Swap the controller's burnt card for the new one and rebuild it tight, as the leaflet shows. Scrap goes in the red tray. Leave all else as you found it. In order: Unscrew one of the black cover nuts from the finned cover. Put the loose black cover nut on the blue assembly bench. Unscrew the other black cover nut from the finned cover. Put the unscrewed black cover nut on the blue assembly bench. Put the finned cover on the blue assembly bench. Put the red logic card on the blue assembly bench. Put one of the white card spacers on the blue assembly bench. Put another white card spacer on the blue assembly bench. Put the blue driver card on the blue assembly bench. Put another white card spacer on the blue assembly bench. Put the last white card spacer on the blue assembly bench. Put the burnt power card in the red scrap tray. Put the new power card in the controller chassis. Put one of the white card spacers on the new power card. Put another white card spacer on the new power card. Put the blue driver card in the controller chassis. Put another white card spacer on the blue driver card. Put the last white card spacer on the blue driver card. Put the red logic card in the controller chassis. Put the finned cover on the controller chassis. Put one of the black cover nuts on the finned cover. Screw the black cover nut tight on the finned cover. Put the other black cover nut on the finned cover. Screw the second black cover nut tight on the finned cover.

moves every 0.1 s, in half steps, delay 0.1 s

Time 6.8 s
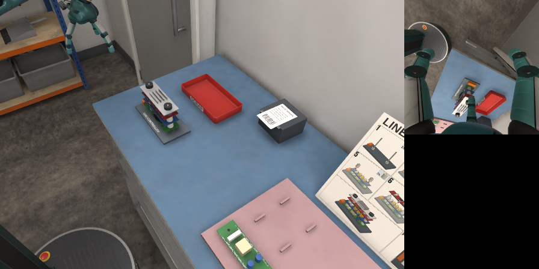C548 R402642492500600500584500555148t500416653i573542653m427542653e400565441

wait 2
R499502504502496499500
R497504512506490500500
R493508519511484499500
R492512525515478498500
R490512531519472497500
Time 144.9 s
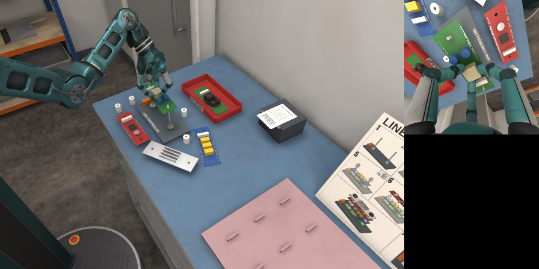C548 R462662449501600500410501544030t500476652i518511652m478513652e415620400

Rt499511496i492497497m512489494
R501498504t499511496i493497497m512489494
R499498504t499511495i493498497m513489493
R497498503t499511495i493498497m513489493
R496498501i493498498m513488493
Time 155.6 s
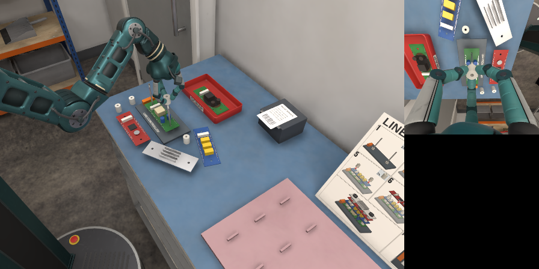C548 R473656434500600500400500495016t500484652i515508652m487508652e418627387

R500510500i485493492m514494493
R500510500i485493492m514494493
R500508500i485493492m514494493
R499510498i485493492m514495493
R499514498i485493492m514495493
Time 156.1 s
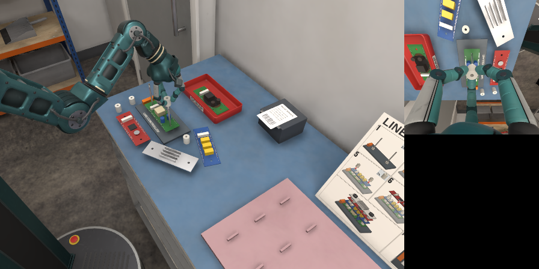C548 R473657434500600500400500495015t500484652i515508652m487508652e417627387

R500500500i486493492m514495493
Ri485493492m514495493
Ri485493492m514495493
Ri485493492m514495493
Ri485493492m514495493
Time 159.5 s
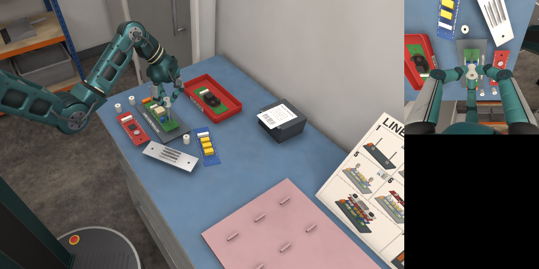C548 R473658434500600500400500495016t500484652i515508652m487508652e417628386

R501500497i485493492m515496492
Ri485493492m515496492
R500502500t500508496i485493492m515496492
Ri485493492m515496493
R499504503i485493492m515496493
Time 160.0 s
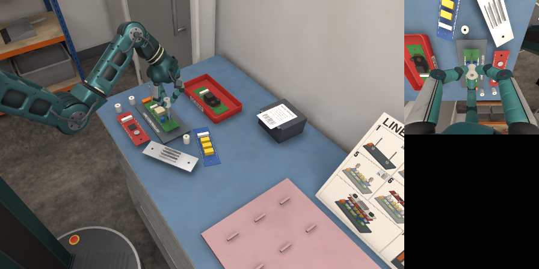C548 R473658433500600500400500495016t500484652i515508652m487508652e417628386

R499506503i485493492m515496493
R500508500i485493492m515496493
R500510500i485493492m515496493
R500510500i485493492m515496493
R500510500i484493492m515496493
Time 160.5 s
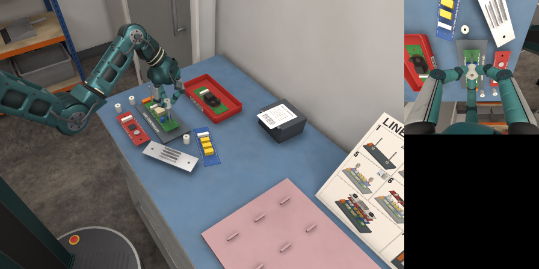C548 R473660434500600500400500495016t500484652i515508652m487508652e416628386

R500510500i484493492m515496493
R498510501i484493492m515496493
Ri484493492m515496493
R500500500t500508497i484493492m515496493
Ri485493492m515496493
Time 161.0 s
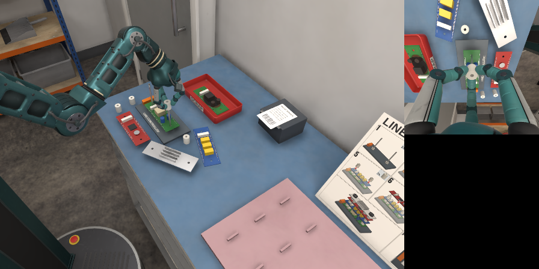C548 R473661434500600500400500495015t500484652i515508652m487508652e416628385

Ri484493492m515496493
Ri484493492m515496493
Ri484493492m515496493
Ri484493492m515496493
Ri484493492m515496493
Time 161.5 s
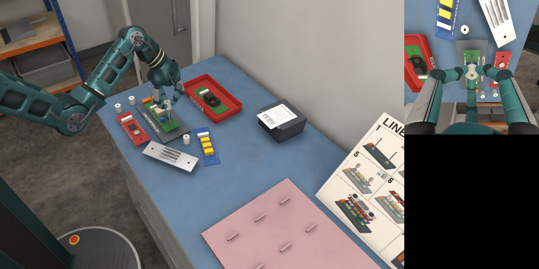C548 R473661434500600500400500495016t500484652i515508652m487508652e416628386

R502502499i484493492m515496493
Ri484493492m515496493
R503502501i484493492m515496493
Ri484493492m515496493
R501502504i484493492m515496493
R499502503i484493492m515496493
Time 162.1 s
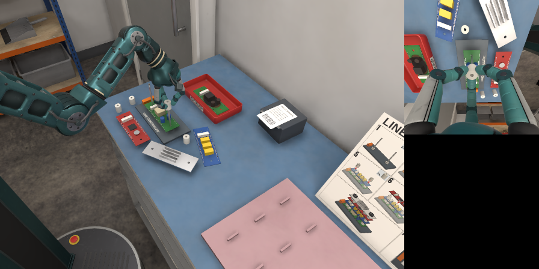C548 R473661434500600500400500495016t500484652i515508652m487508652e417628386

R496502501i484493492m515496493
R496502499i484493492m515496493
R497502499i484493492m515496493
R499502496i484493492m515496493
R503502497i484493492m515496493
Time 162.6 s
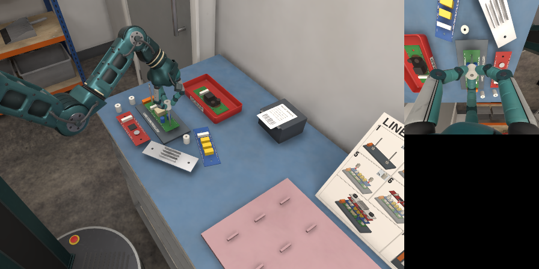C548 R473661434500600500400500495016t500484652i515508652m487508652e416628385

R504502499i484493492m515496493
R505502503i484493492m515496493
R503502503i484493492m515496493
R499502503i484493492m515496493
R496502501i484493492m515497493
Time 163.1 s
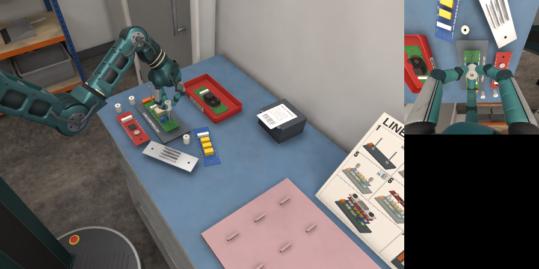C548 R473662434500600500400500495016t500484652i515508652m487508652e417628386

R498502501i484493492m515497493
Ri484493492m515497493
Ri484493492m515497493
Ri484493492m515497493
Ri484493492m515497493
Ri484493492m515497493
Ri484493492m515497493
Ri484493492m515497493
R500510500i484493492m515497493
R500530500i484493492m515497493
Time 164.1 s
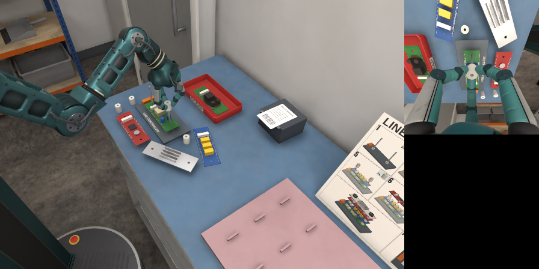C548 R473662434500600500400500495016t500484652i515508652m487508652e416628385

R500550500i484493492m515497493
R500560500i484493492m515497493
R500564500i484493492m515497493
R498564501t501507497i484493492m515497493
R498550501i484493492m515497493
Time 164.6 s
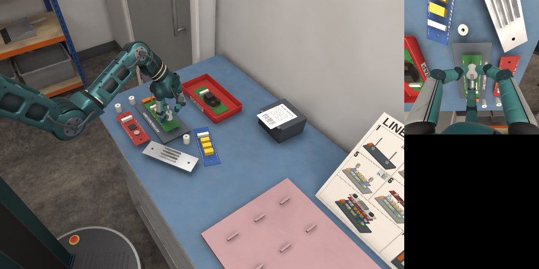C548 R473675434500600500400500495016t500484652i515508652m487508652e414630383

R500532500i484493492m515497493
R500516500i484493492m515497493
R500506500i484493492m515497493
Ri484493492m515497493
Ri484493492m515497493
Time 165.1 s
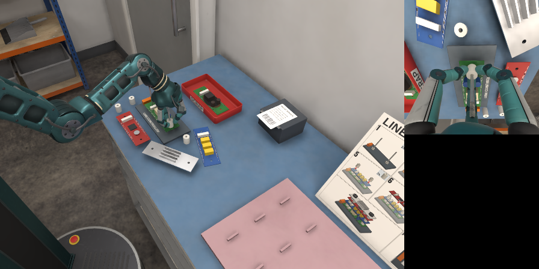C548 R473682434500600500400500495016t500484652i515508652m487508652e413631382

Ri484493492m515497493
Rt500504498i492496496m508498496
Rt500499500i499500500m501500500
R500502500i501500500m499500500
Rt500498500i501501500m499501500
Rt500498500i501501500m498501500
Rt500497500i502501500m497501500
R500486500t500495500i505503500m494503500
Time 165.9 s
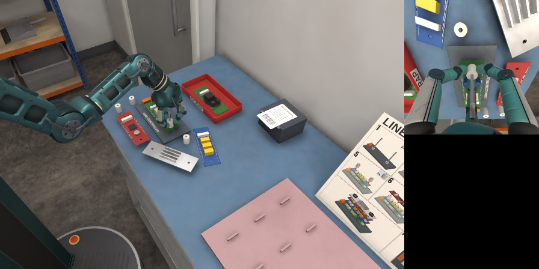C548 R473683434500600500400500495020t500481652i517510652m485509652e413631382

R500464500i504502500
R500442500t500497500
R500428500
R500422500
R500420500
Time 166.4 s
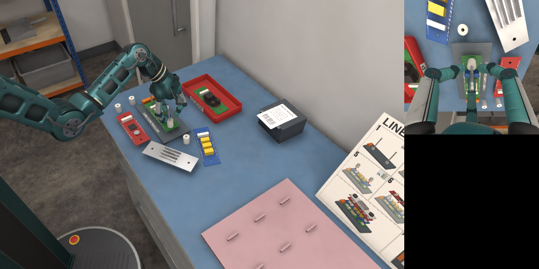C548 R473672434500600500400500495031t500476652i521512652m480512652e414630383

R485436507
R463462521500502500500
R437496531498504501500
R417528542498504501500
R406548548500504500500
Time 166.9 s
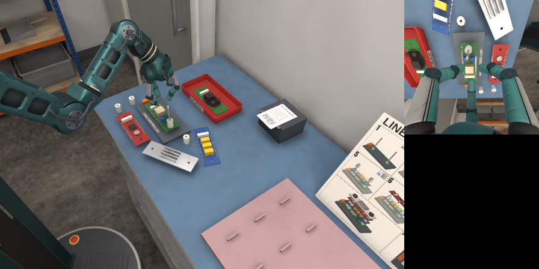C548 R466659437500600500400500496031t500476652i521512652m479512652e413629387

R404552548500504500500
R406552546501504502500
R406552546501504502500
R406552548500506500500
R406550548
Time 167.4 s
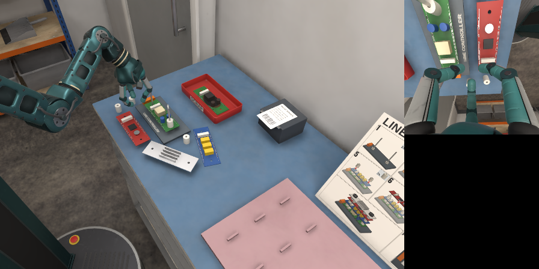C548 R440672450500600500400500500031t500476652i521512652m479512652e401631390

R419544541501504502500
R439534531
R462520519
R484506508500500500500
hold
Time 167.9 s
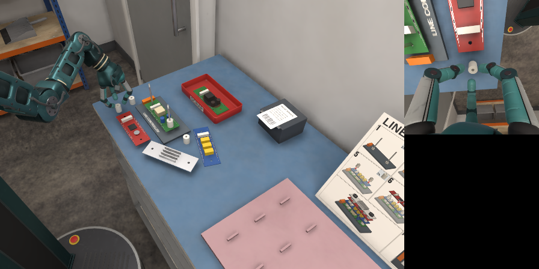C548 R421683460500600500400500503031t500476652i521512652m479512652e394629395

hold
hold
hold
R500514500
R500526500
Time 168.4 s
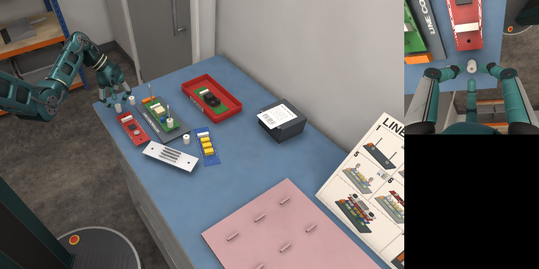C548 R421683460500600500400500503031t500476652i521512652m479512652e393628396

R500526500
R500520500
R500512500
hold
hold
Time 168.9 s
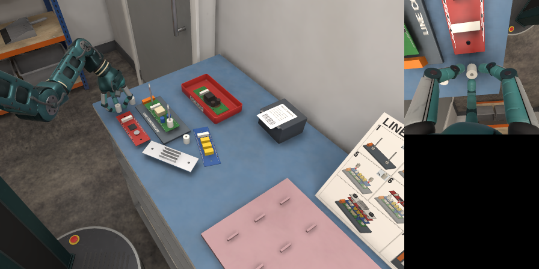C548 R421688460500600500400500503031t500476652i521512652m479512652e393628396

hold
Rt500505500i496498500m504498500
R500502500
Rt500505500i496498500m504498500
Rt500505500i496497500m504498500
Rt500505500i496497500m504498500
R500494500t500501500i499499500m501500500
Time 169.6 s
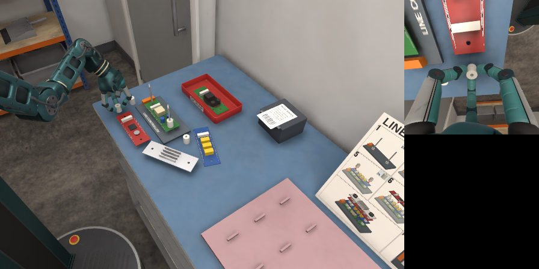C548 R421689460500600500400500503021t500482652i517510653m484509652e393628396

R500474500t500503498i494497497m505497497
R504448499t500507496i489494494m510494494
R523422499t500510495i486492492m513493493
R545404502
R562396503
